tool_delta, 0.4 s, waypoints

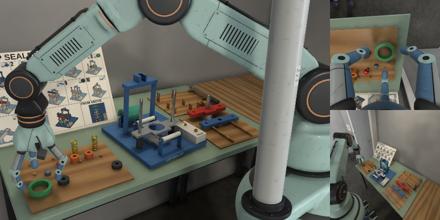R -284 508 643, 0 100 0, -100 0 -3, 79, tips 0 -48 146, 41 24 147, -41 24 147. Base. Camera 571, 3 43 90, 100 -7 0

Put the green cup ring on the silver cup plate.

R499500534500500500501t500500501i500500500m500500500 B500500500
